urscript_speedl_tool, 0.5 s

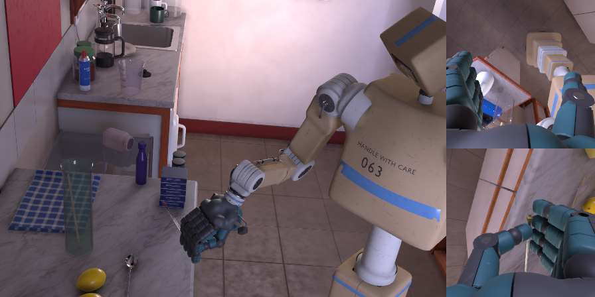R 41 1110 1333, -45 87 -23, -77 -50 -39, 0, tips 0 7 169, 43 31 184, 14 31 184, -14 31 184, -43 31 184. L 632 620 914, 0 100 0, -72 0 70, 156, tips 0 97 180, 43 -93 183, 14 -93 183, -14 -93 183, -43 -93 183. Camera 1166, 5 50 87, 100 -10 0

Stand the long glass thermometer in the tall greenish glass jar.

speedl(in_tool([0.005, 0.143, -0.070, -0.33, 0.09, 0.21]), a=5) # right
rq_move(255) # right
set_thumb([0.000, 0.000, 0.000]) # right
set_index([0.000, 0.000, 0.000]) # right
set_middle([0.000, 0.000, 0.000]) # right
set_ring([0.000, 0.000, 0.000]) # right
set_little([0.000, 0.000, 0.000]) # right
speedl(in_tool([0.000, 0.000, 0.000, 0.00, 0.00, 0.00]), a=5) # left
rq_move(0) # left
set_thumb([0.000, 0.000, 0.000]) # left
set_index([0.000, 0.000, 0.000]) # left
set_middle([0.000, 0.000, 0.000]) # left
set_ring([0.000, 0.000, 0.000]) # left
set_little([0.000, 0.000, 0.000]) # left
